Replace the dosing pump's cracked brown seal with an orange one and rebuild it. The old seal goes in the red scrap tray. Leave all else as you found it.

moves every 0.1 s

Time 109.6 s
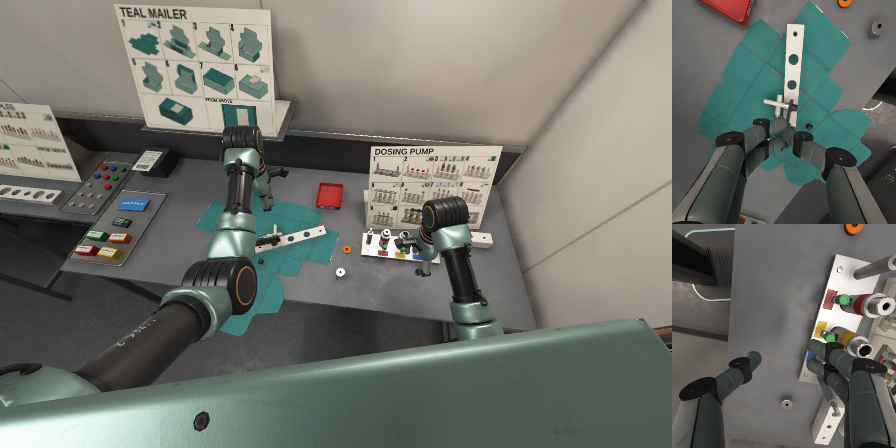C557 R554665326499600500487500599049t500466646i512533647m488533647e564627250 L445649363499600501529501404000t500507645i512495647m488494647e444604285 E493557

Lt500471480i500525486m500524486
Lt500470479i500525485m500524486
Lt500473480
Lt500477482
Lt500478484i500518489m500518489 B500500500
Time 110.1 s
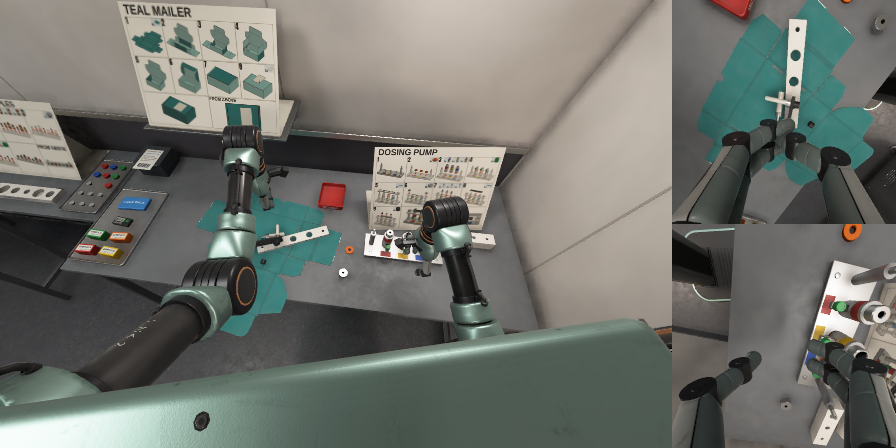C557 R555665325500600500488500599049t500466646i512533647m488533647e568627249 L446649363499600501529501404000t500497640i512503643m488502643e448605285 E493557

Lt500478483i500518488
hold
hold
hold
Lt500480485i500516490m500516490
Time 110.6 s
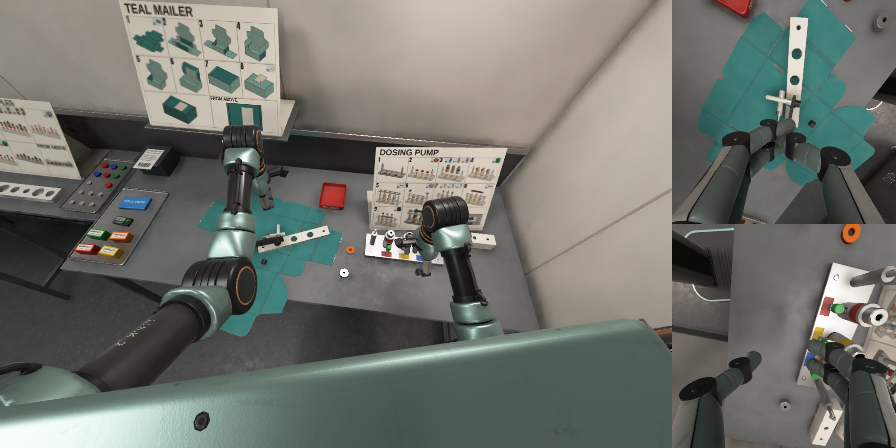C557 R555665325500600500488500599049t500466646i512533647m488533647e569627249 L447649363500600501529501404000t500497640i512504642m488502643e449604284 E493557

Lt500498497i500498499m500499499
Lt500527505i500470505m500477504
Lt500541505i500455504m500462504
Lt500546506m500457504
Li500472501m500470501
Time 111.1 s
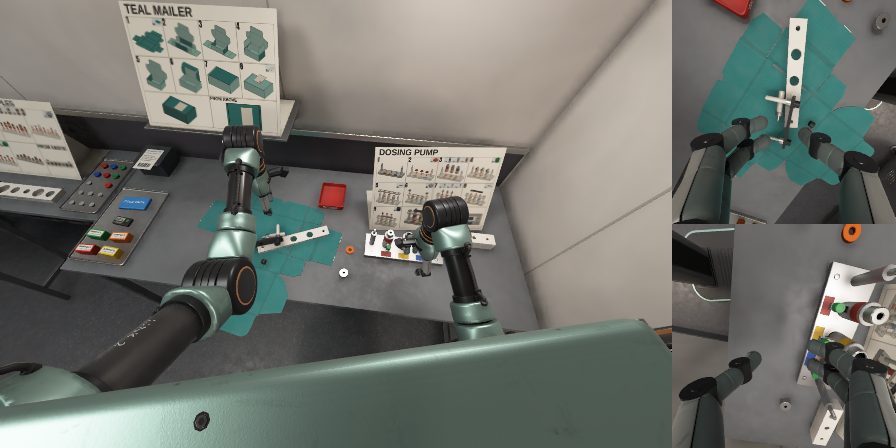C557 R555665325500600500488500599049t500466646i512533647m488533647e569627249 L447649363500600501529501404045t500532646i512468647m488471647e449604285 E493557

Li500488499
hold
hold
Li500499500
hold
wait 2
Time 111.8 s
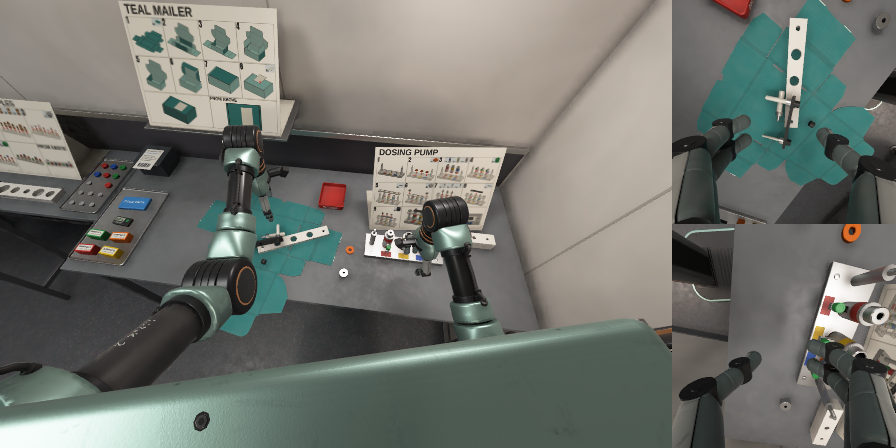C557 R555665325500600500488500599049t500466646i512533647m488533647e569627249 L447649363500600501529501404072t500545646i512456647m488456647e449604285 E493557

R502500510500499500500t500502500i500498500m500498500
R504501523500497500500i500499500m500499500
R506504537500495500500t500507498i500495499m500495499
R507507545500493500500t500502500i500499500m500499500
R506512545500493500500t500507499i500494499m500494499
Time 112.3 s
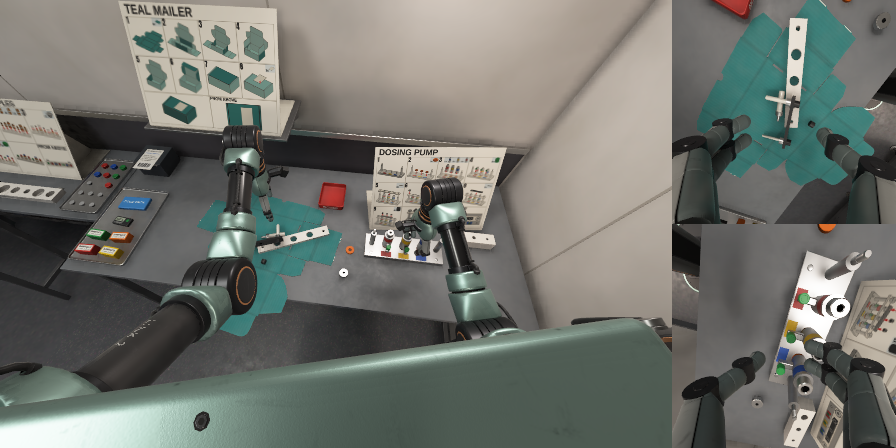C557 R558668343500600499479501598042t500471645i512530646m488530646e569625263 L447649363500600501529501404072t500545646i512456647m488456647e449604285 E493557

R504517539501495500500t500499501i500498501m500499501
R501519522501497500500t500504500i500496500m500496500
R499519506t500498501i500501501m500501501
R499514498t500498500i500501500
R499507498m500501500
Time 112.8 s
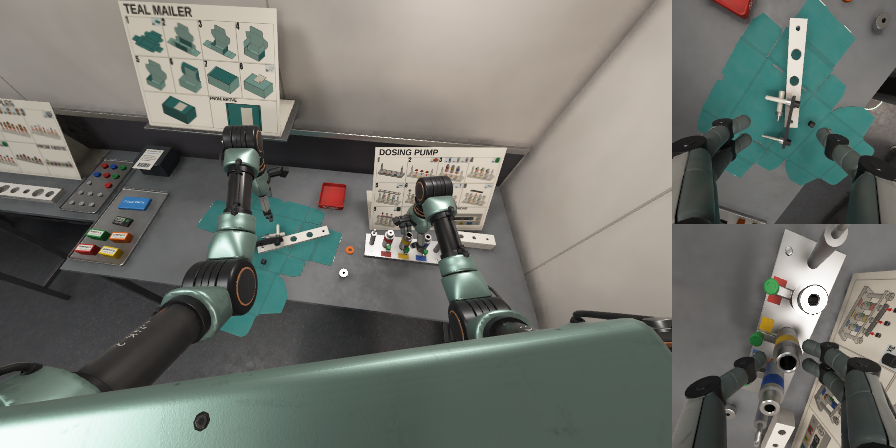C557 R559677352500600499475501597039t500471645i512528647m488528647e566622272 L447649363500600501529501404072t500545646i512456647m488456647e449605284 E493557

hold
R499501499
hold
R499499499 L499499499
hold
hold
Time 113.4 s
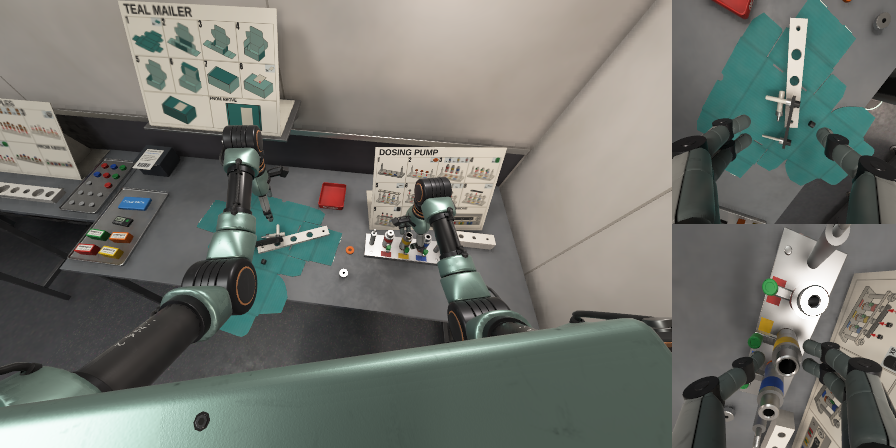C557 R558678352500600500475500597041t500470645i512528647m488528647e566622272 L447649363500600501529501404072t500545646i512456647m488456647e449604284 E493557

hold
hold
R499499499
hold
R499499499
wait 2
R500500499t500504500i500496500m500496500
Ri500495500m500495500
R499500499t500504500i500495500m500495500
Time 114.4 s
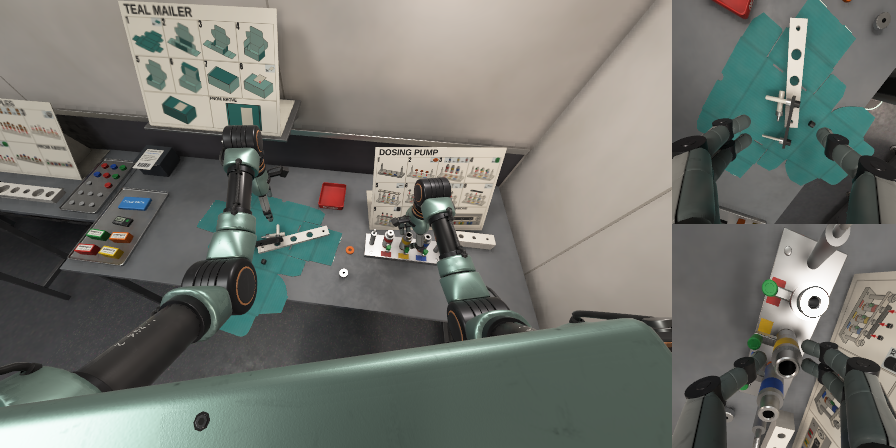C557 R558678352500600500475500597035t500473645i512526647m488525647e566622272 L447649363500600501529501404072t500545646i512456647m488456647e449604284 E493557

Rt500504500i500495500m500495500
Rt500504500i500495500m500495500
Rt500504500i500495500m500495500
Rt500504500i500500499m500495500
R500499499t500500501i500499500m500499500
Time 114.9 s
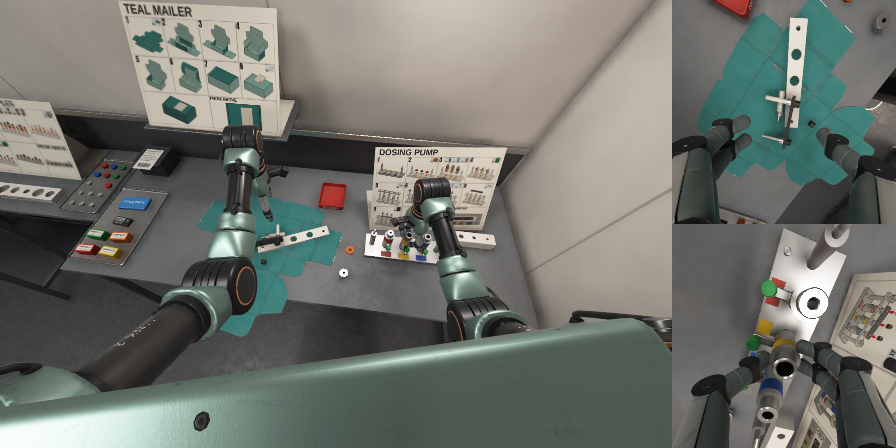C557 R558678352500600500475500597026t500478645i512521647m488520647e565622272 L447649363500600501529501404072t500545646i512456647m488456647e449604284 E493557

Rt500507498i500493498m500495498
Rt500513495i500487496m500490496
R500497499m500490496
R500490499t500514495m500489497
R499483497t500515495i500488497m500489497
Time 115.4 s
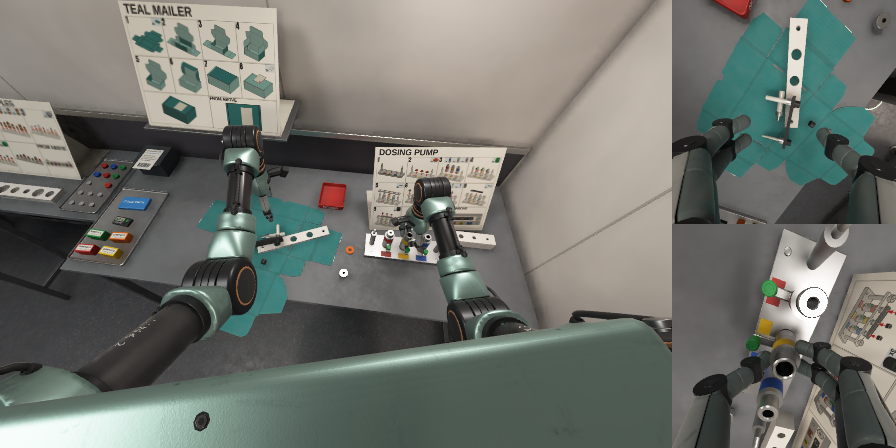C557 R558677352500600500475500597023t500479645i512520646m488518646e566622272 L447649363500600501529501404072t500545646i512456647m488456647e449604284 E493557

R497482487t500516494i500486496m500488496
R496484475t500518493i500485495m500486495
R498492463t500518492i500484494
R502500455
R513506454
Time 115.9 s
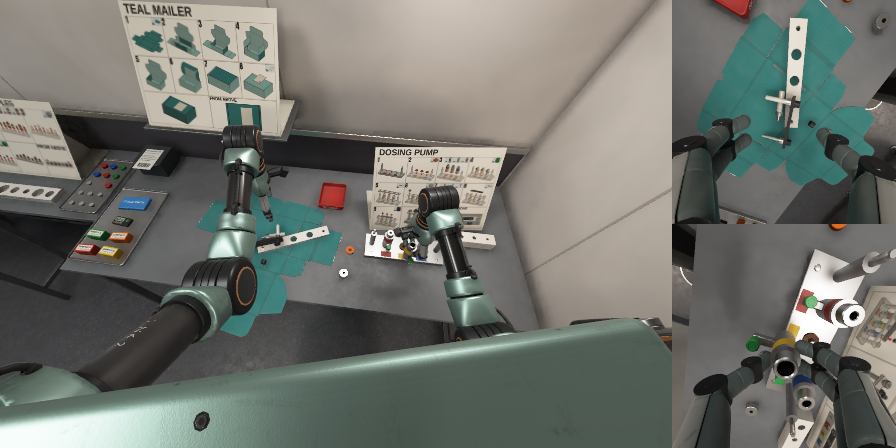C557 R558673337500600500475500597022t500480645i512520647m488518646e569626258 L447649363500600501529501404072t500545646i512456647m488456647e449605284 E493557

R522510459
R520517473
R512523484
R504520494
R499512498
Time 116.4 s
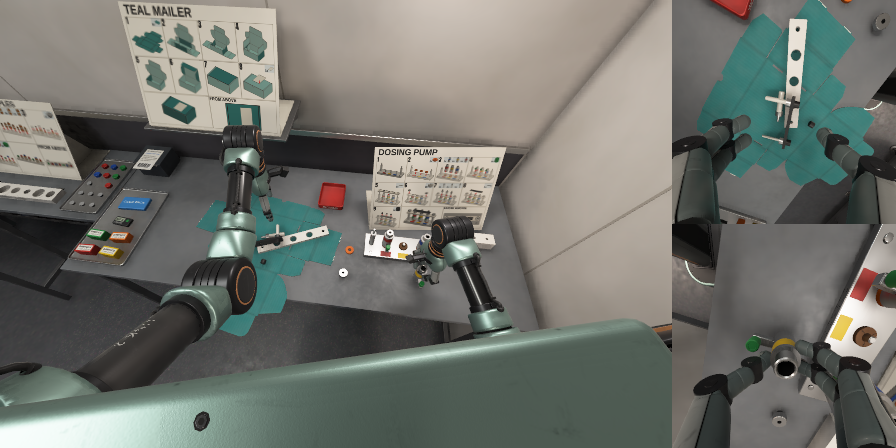C557 R565683324500600500475500597022t500480645i512520647m488518646e578625245 L446649363499600501529501404072t500545646i512456647m488456647e448604285 E493557

R498504500
R499501499
hold
hold
hold
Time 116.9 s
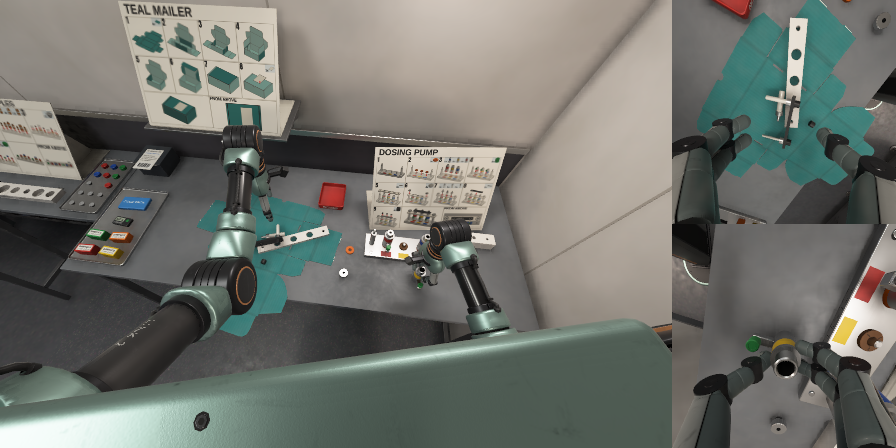C557 R565685324500600500475500597022t500480645i512520647m488518646e577626245 L447649363500600501529501404072t500545646i512456647m488456647e448604285 E493557

hold
R499499499t500514495i500488496m500489496
Rt500505499i500496499m500496499
R500498498t500499500i500501500m500501500
R500497498t500498500i500502500m500502500
R500491498t500497500i500503500m500503500
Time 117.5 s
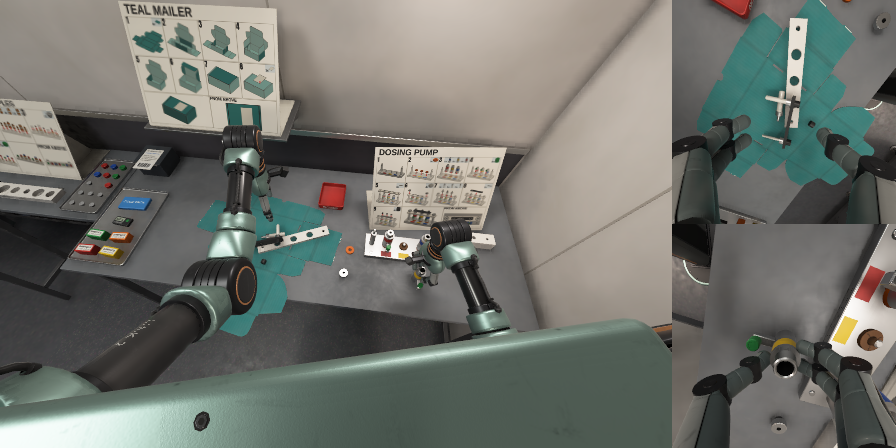C557 R565684324500600500475500597026t500478646i512522647m488520647e578625245 L447649363500600501529501404072t500545646i512456647m488456647e448604285 E493557

R499483498t500496500i500504500m500504500
R499475498t500488500i500513500m500514500
R498467500
R497464510500498500500t500492500i500508500
R494467523499496500500
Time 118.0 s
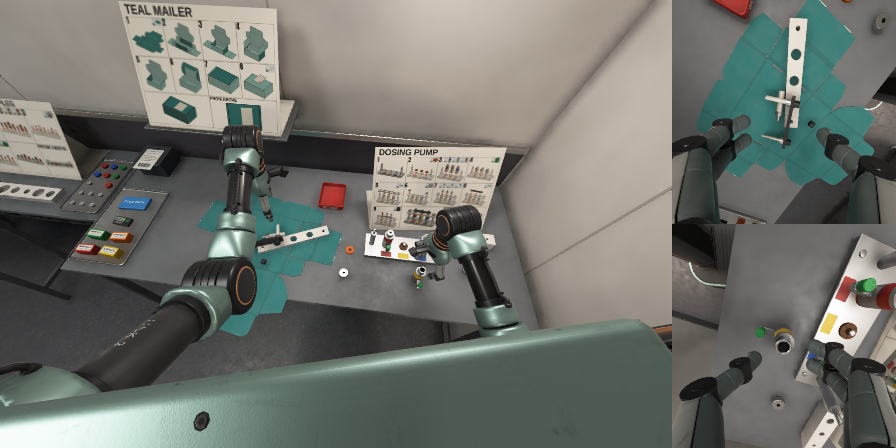C557 R565672325500600500475500597049t500467646i512533647m488532647e580625249 L447649363500600501529501404072t500545646i512456647m488456647e448604285 E493557

R489479538498495499500m500501500
R485491548498494499500t500499500
R485495545499493500500
R489494537499494500500
R493495522500496499500
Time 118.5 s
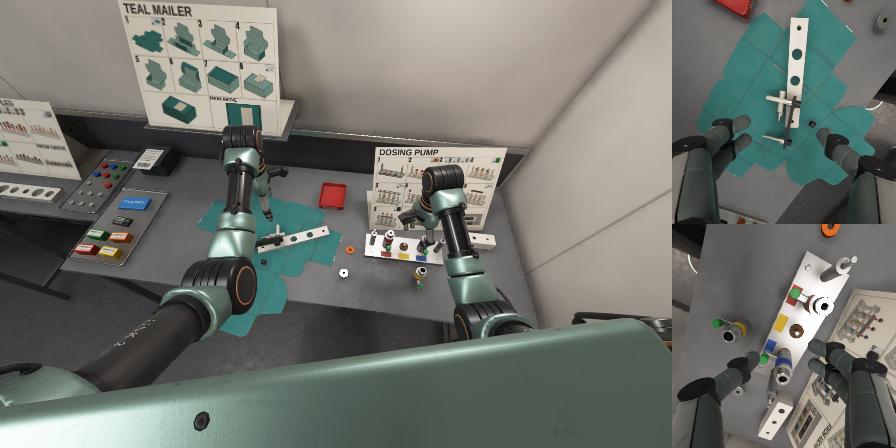C557 R559664348500600496464503593052t500465646i512534647m488535647e568622272 L447649363500600501529501404072t500545646i512456647m488456647e449604284 E493557

R495497511
R498498504501499500500
R499498501500499500500
hold
hold
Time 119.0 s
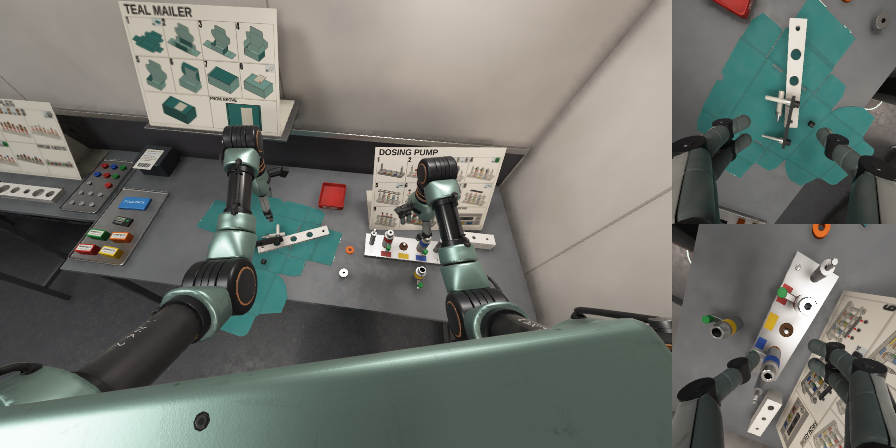C557 R557663352501600497461504592052t500465646i512534647m488535647e565621276 L447649363500600501529501404072t500545646i512456647m488456647e449605285 E493557

hold
Rt500494502i500506501m500506501
R500499498t500482504i500519503m500518503
Rt500471502i500531501m500529501
Rt500468498i500531498m500529499
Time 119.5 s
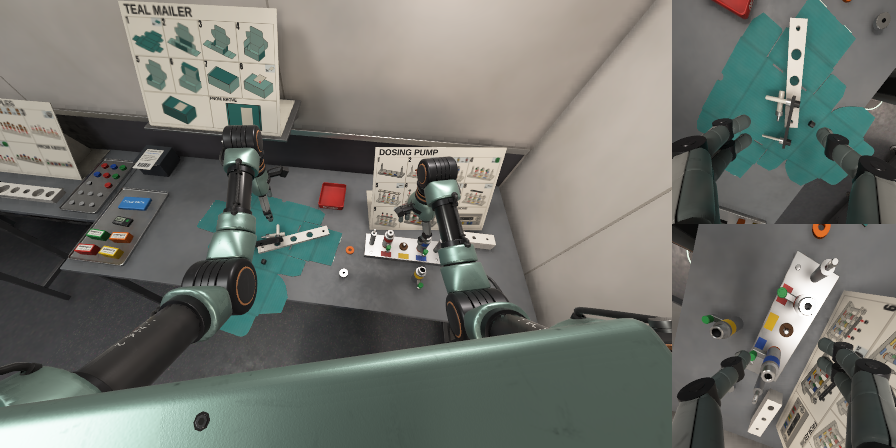C557 R557663352501600497461504592086t500448649i512552650m488551650e565621276 L447649363500600501529501404072t500545646i512456647m488456647e449605284 E493557

Rt500479497i500522497m500523497
Rt500488497
Ri500505499
hold
R500501499t500504500i500496500m500497500
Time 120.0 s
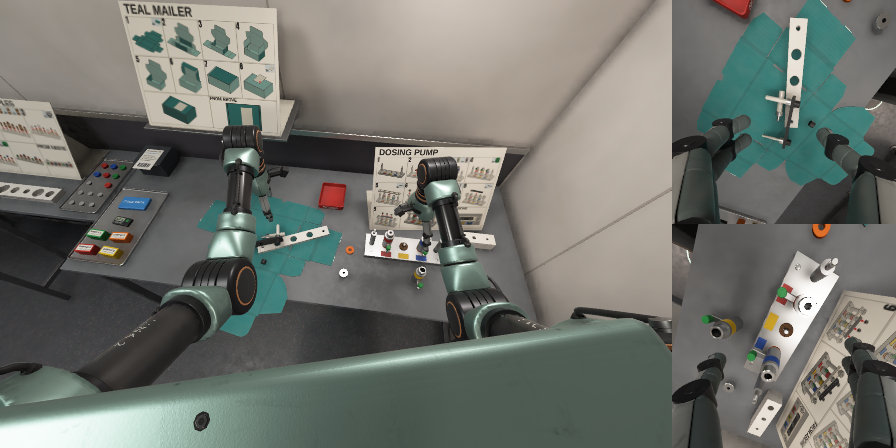C557 R557663352501600497461504592126t500426646i512574647m488573647e565621276 L447649363500600501529501404072t500545646i512456647m488456647e449604284 E493557

R499510500t500512500i500488500m500488500
R499521500
R499531500t500509499i500490499m500490499
R499538500t500507499i500490499m500490499
R499539499i500489500m500489500
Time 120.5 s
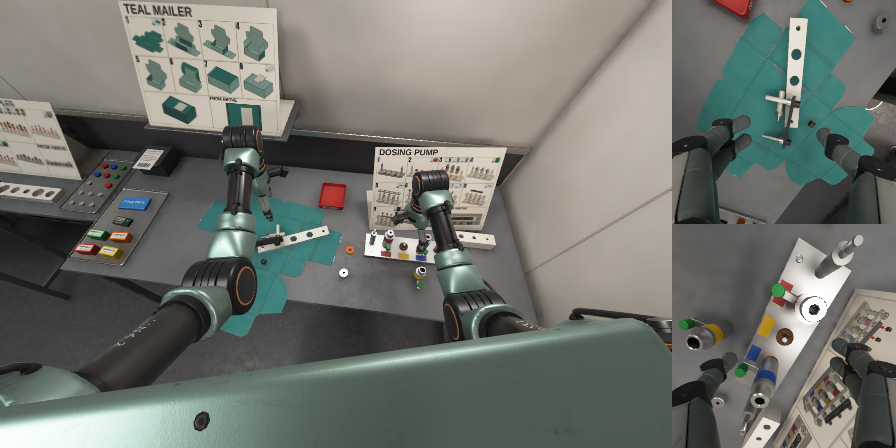C557 R557675353501600496461504592104t500439646i512560647m488560647e564621275 L447649363500600501529501404072t500545646i512456647m488456647e449604284 E493557

R499538499t500505500i500488500m500488500
R499531498t500506500i500488498m500488498
R500524498t500508500i500488494m500489494
R500518498t500509500i500487488m500488488
R500513499t500509499i500488486m500488486
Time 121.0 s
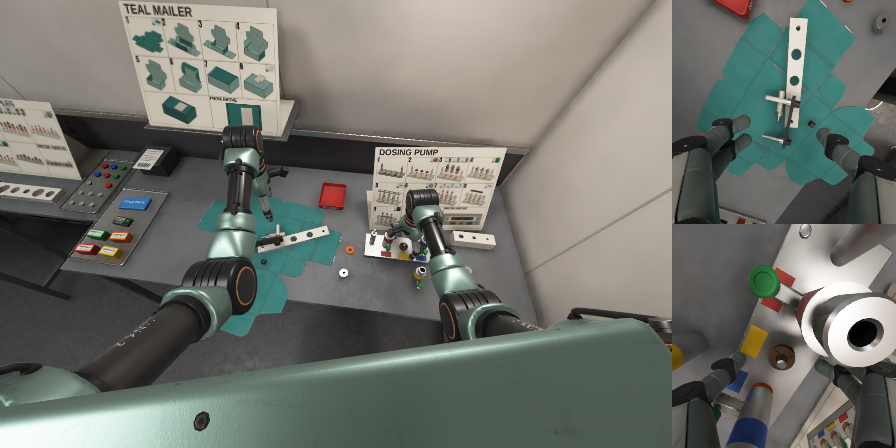C557 R557692353501600497461504592073t500449645i512539641m488540641e562621276 L447649363500600501529501404072t500545646i512456647m488456647e449605285 E493557

R500511497t500510495i500490490m500502502
R500511498t500513492i500497495
Rt500515489i500498499m500507508
Rt500515489
Rt500509497i500497499m500502499
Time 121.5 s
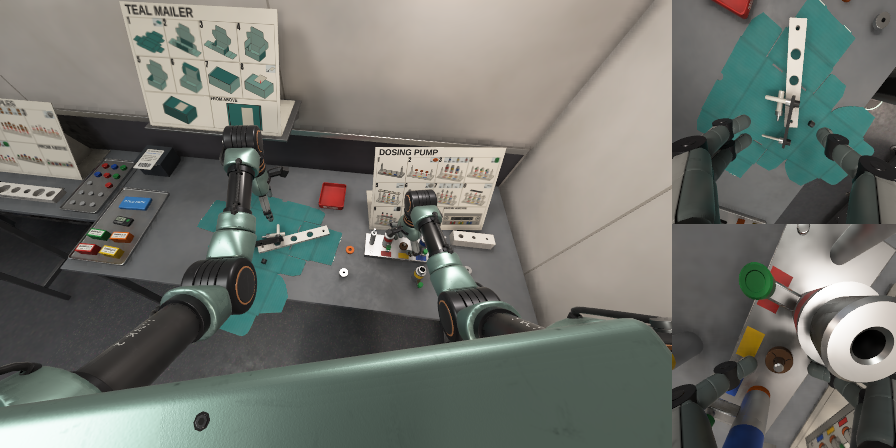C557 R557693354502600498461503592050t500464635i512530631m488532638e562621277 L447649364500600501529501404072t500545646i512456647m488456647e449604286 E493557

Rt500504504i500493498m500497497
Rt500507502i500490496m500492494
R502504496t500506499i500491498m500492496
R501501497t500501498i500496500m500497496
Rt500505494i500491501m500493496
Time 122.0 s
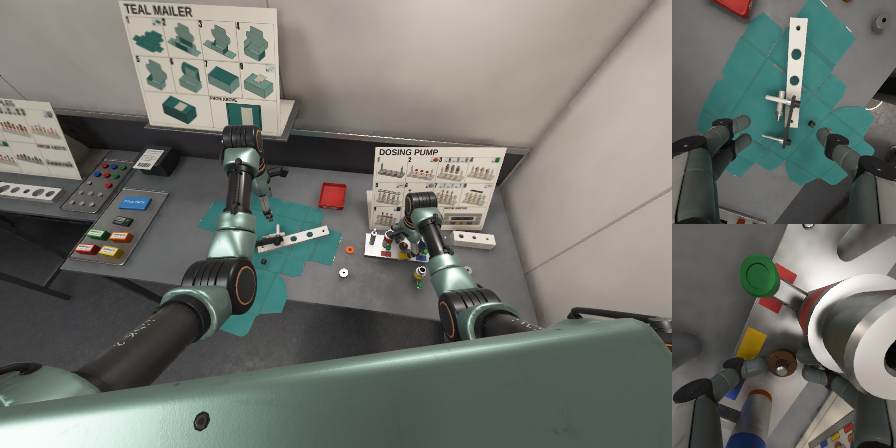C557 R557695353501600497461503592031t500474632i512519628m488525632e562621276 L447649363500600501529501404072t500545646i512456647m488456647e449604285 E493557

hold
Ri500493500
R500498498t500502499m500497500
Rt500500501i500496499m500500501
hold
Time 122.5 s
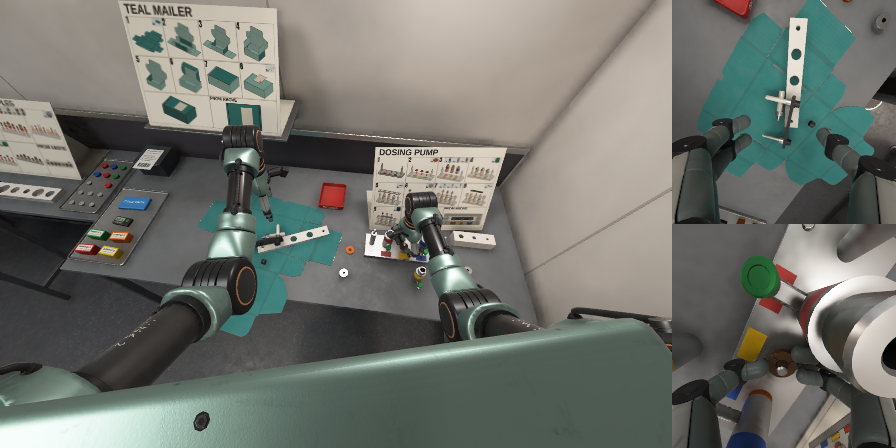C557 R557695353501600497461504592023t500477628i512515630m488519629e562621276 L447649363500600501529501404072t500545646i512456647m488456647e449605284 E493557

Rt500501501i500495499m500499501
R500500499t500502500i500494498m500498500
Rt500503500
Rt500504499i500494497m500498499
Ri500493497m500498499
Ri500492496m500498499
Rt500505498
hold
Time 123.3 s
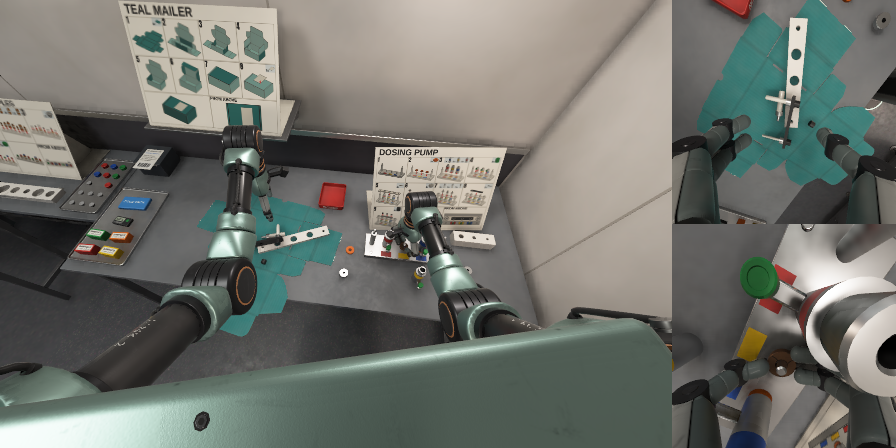C557 R557695353501600497461504592021t500477629i512515631m488517629e562621276 L447649363500600501529501404072t500545646i512456647m488456647e449604285 E493557

R500499498t500505499 L498499496
R500495498 L491499489500501500500
R500490498t500503499 L482499481500502500500
R501487498t500502499i500493496m500499500 L475499476500502500500
R501486497t500503499 L471500474500502500500
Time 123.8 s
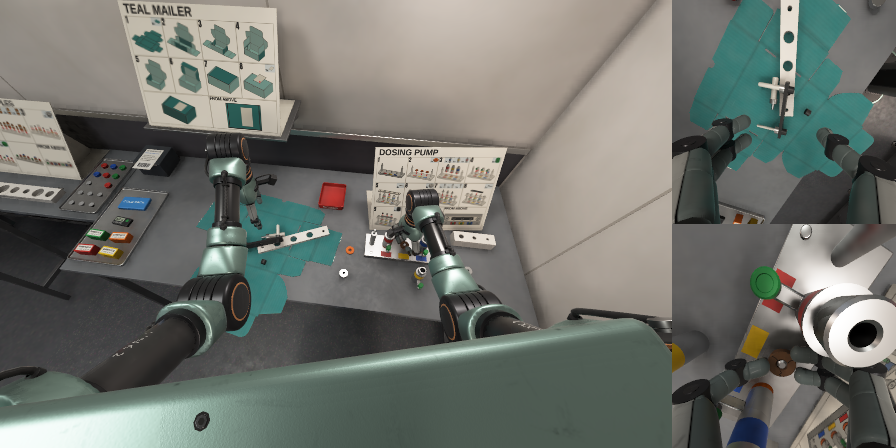C557 R557691352501600497461503592021t500477630i512514631m488517629e562622274 L438649355500600501526501404072t500545646i512456647m488456647e445610279 E493557

R501482498i500492495 L469500479500503500500
R501475499t500504498m500498499 L467501485500503500500
R499465500t500506498i500495500m500496499 L464502493500503500500
R499457498500501500500t500501501i500503504m500501502 L459503497499503500500
R500514499500500500500t500504502i500499504m500497502 L514498501500499500500
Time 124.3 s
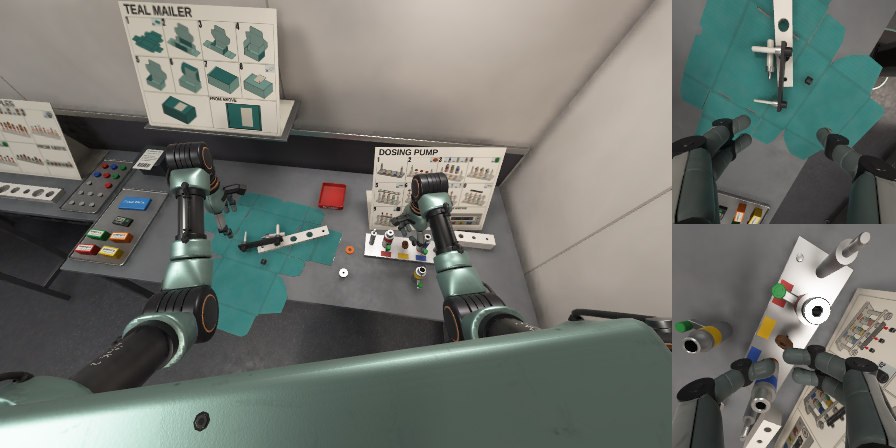C557 R557676353501600498462502592012t500483629i512508629m488516630e564622274 L420651350499600500522501402072t500545646i512456647m488456647e431614274 E493557

Rt500504501i500498502m500497501 L532496501
Rt500506500i500496500m500495500
Rt500505500i500497500m500495500
Rt500505500m500495500
R498495499500502500500t500492500i500513500m500507500
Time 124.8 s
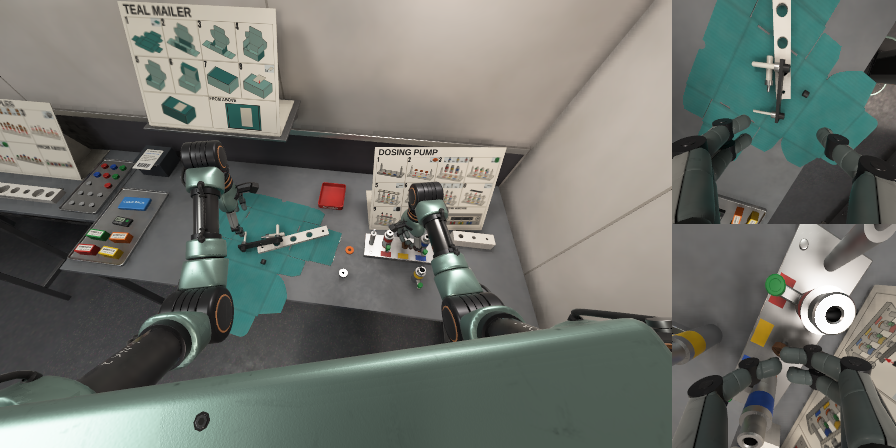C557 R557684352501600497462503592000t500490630i512505631m488509631e563622274 L429650351500600501523501403072t500545646i512456647m488456647e437614274 E493557

R499489499500506502500t500483500i500520500m500517500
R501486500499513504500t500482501i500521500m500518500
R504489499499522507500t500488501i500514500
R504491498500529510500
R503493497501531511500
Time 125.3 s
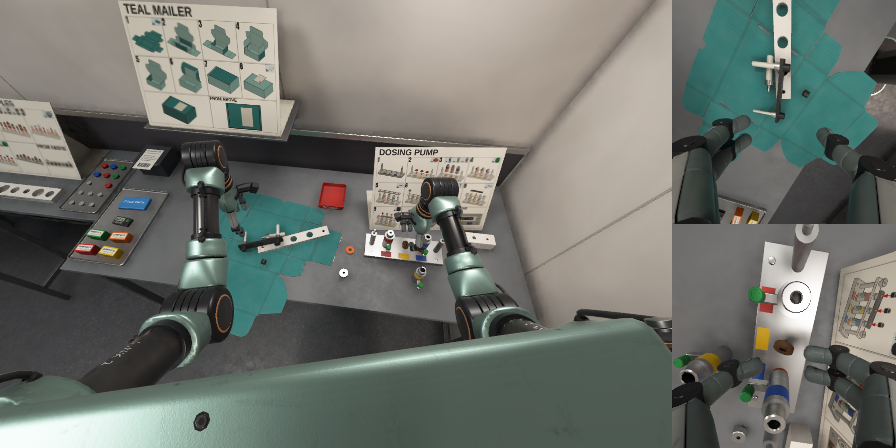C557 R558679352488599498498501600040t500470630i512527631m488528631e569621273 L429650351500600501523501403072t500545646i512456647m488456647e437614274 E493557

R502493497502530510500 L500499498
R502494497502527509500t500500499i500501500
R501495497502521507500
R501496497502514505500
R501498498502508503500
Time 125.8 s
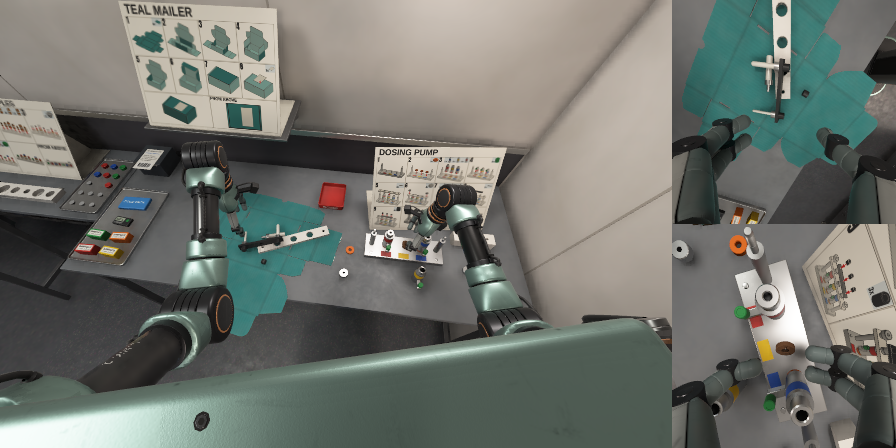C557 R559677352476597509537500593041t500470629i512528631m488528631e578622267 L429650351500600501523501403072t500545646i512456647m488456647e437614275 E493557

R500499499501504501500
hold
hold
hold
Rt500496505i500505505m500505505
Rt500487512i500518513m500518513
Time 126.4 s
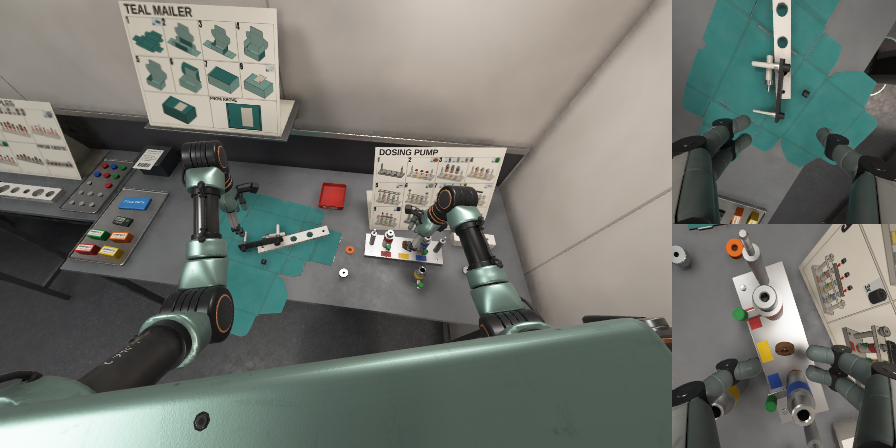C557 R559677352476597510539500592043t500469631i512529632m488529632e579622266 L429650351500600501523501403072t500545646i512456647m488456647e437614274 E493557

Rt500467517i500534516m500534516
Rt500465511i500537510m500537510
Rt500473504i500523504m500523504
Rt500484498i500513499m500513499
hold
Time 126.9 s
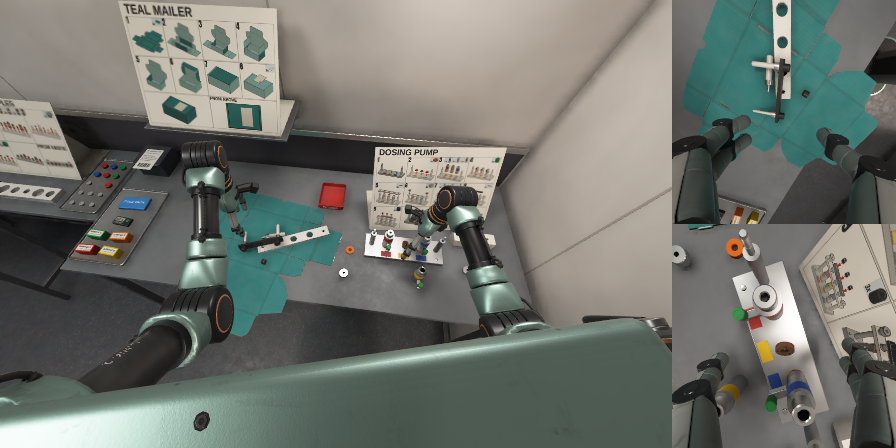C557 R559677352476597510539500592126t500427646i512572647m488572647e579622266 L429650351500600501523501403072t500545646i512456647m488456647e437614274 E493557

Rt500496499
Rt500503500i500497500m500497500
Rt500514500i500488500m500488500
Rt500513500i500488500m500488500
Rt500510500i500489500m500489500
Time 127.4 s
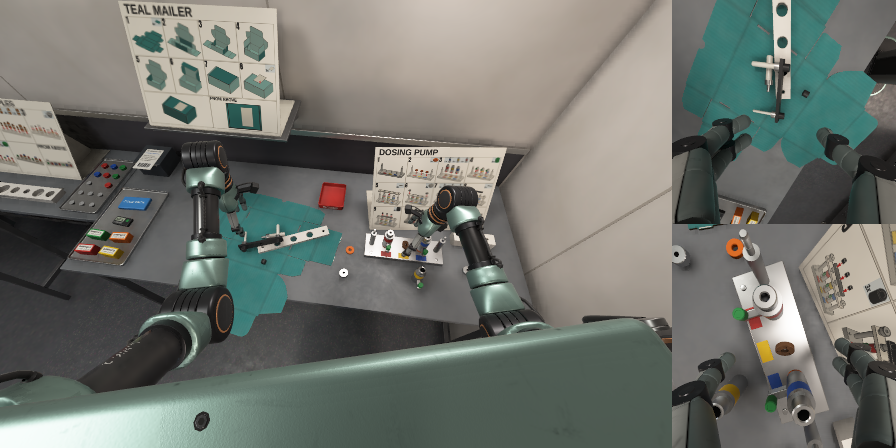C557 R559677352476597510539500592106t500438646i512562647m488561647e579622266 L429650351500600501523501403072t500545646i512456647m488456647e437614274 E493557

Rt500506500i500489500m500489500
Rt500505500i500488500m500489500
Rt500505500i500489500m500489500
Rt500506500i500489500m500489500
Rt500507500i500488500m500489500
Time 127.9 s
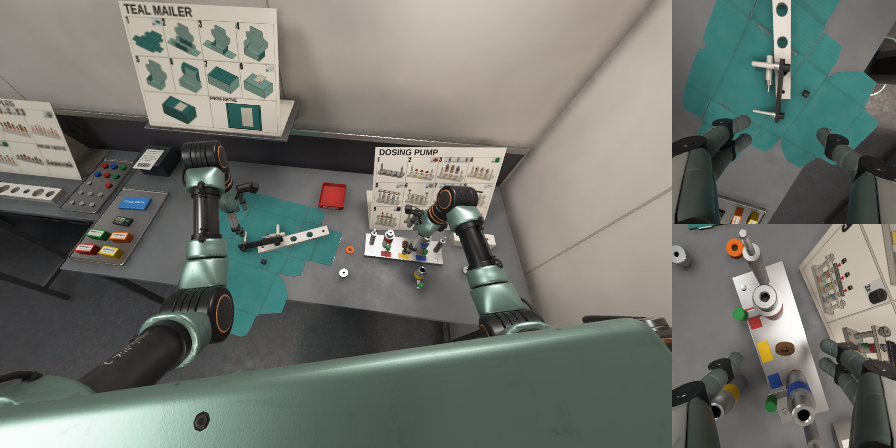C557 R559677352476597510539500592082t500446646i512545647m488545647e579622266 L429650351500600501523501403072t500545646i512456647m488456647e437614274 E493557

Rt500508500i500488500m500488500
Rt500509500i500488500m500488500
Rt500509500i500495500m500495500
Rt500509500i500495500m500495500
Rt500509500
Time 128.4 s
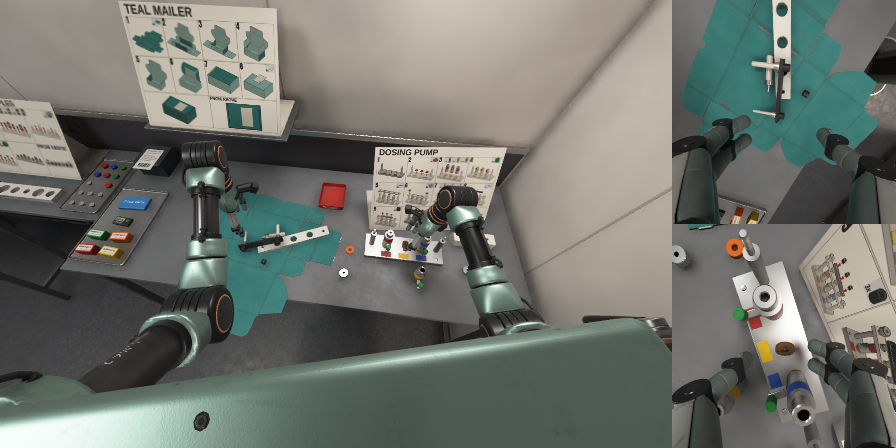C557 R559677352476597510539500592057t500459646i512533647m488534647e579622266 L429650351500600501523501403072t500545646i512456647m488456647e437614274 E493557

Rt500501500
Rt500504499i500495499m500495499
Rt500505500i500499500m500499500
Rt500505499i500498499m500497499
Rt500502500i500502500m500502500
Rt500502500
hold
